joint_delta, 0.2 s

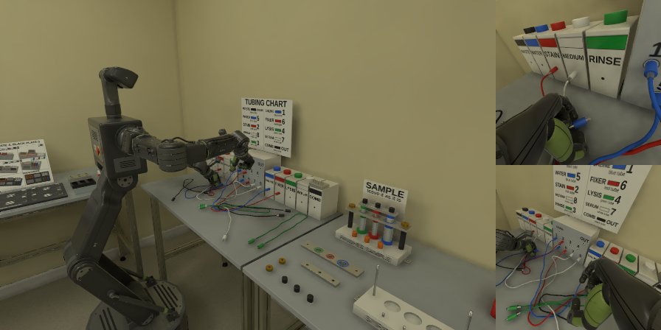R joints 75 91 -74 103 119 -55 -3, 424 -376 1068, -11 43 -90, 97 26 0, 17, tips 17 24 106, 17 69 108, 6 43 74, -10 40 66, -21 39 60. L joints 56 8 -83 78 12 -86 133, 566 -6 847, 34 -27 -90, -63 -78 0, 13, tips 17 -28 107, 17 -67 108, 6 -44 75, -10 -40 66, -21 -39 59. Torso joints 473. Base. Camera -274 -1339 1445, 60 75 -28, 78 -62 -1

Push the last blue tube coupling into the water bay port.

Rt500499500i500500500m500500499r500500500l500500500 L499500500500500501501501t500500500i500500500m501501499r500500500l500500500 B500500500
